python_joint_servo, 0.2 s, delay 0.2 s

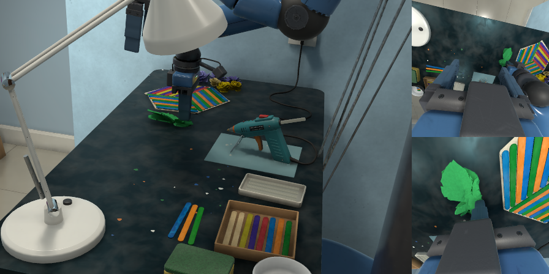R joints -24 15 61 0 -76 23, 475 -38 17, 0 1 -100, 2 -100 -1, 0. L joints -9 16 104 0 -113 9, 529 145 257, 12 -2 -99, 0 -100 2, 94. Torso joints 747. Camera 197 1105 534, 17 -88 -44, -97 -22 6
right.servo_j([-0.421, 0.270, 1.062, 0.004, -1.326, 0.402])
right.gripper.move(0.000)
left.servo_j([-0.154, 0.278, 1.816, 0.002, -1.976, 0.152])
left.gripper.move(0.094)
torso.move(0.747)

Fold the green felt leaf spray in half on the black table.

right.servo_j([-0.419, 0.254, 1.130, 0.005, -1.378, 0.401])
